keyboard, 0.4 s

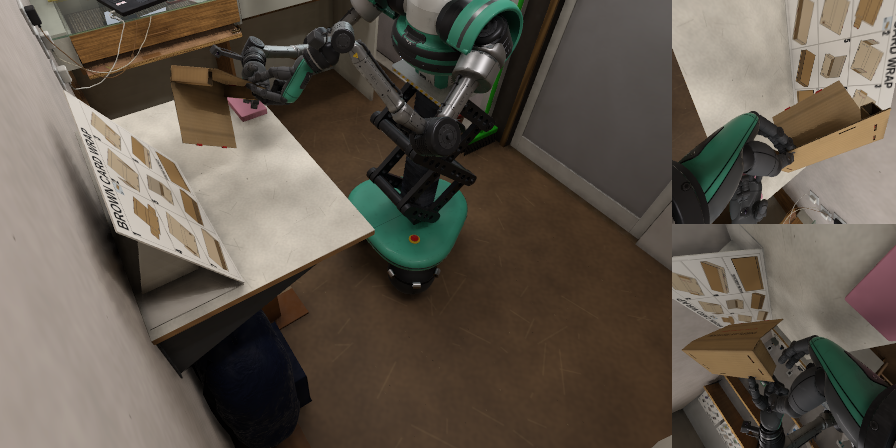R -206 596 960, 32 -57 -76, -10 77 -63, 49, tips 15 15 124, 24 79 126, 6 79 126, -10 40 66, -22 39 59. L -186 541 865, -96 9 25, 7 -83 55, 0, tips 16 -42 124, 27 -51 125, 9 -53 124, -10 -43 56, -22 -42 50. Base. Camera 1694, 0 77 64, 100 1 0

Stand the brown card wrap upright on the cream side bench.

R> d2 w10 i2 e1 j8 x8 thumb 0 6 0 index 0 -6 0 middle 0 -6 0 L> d1
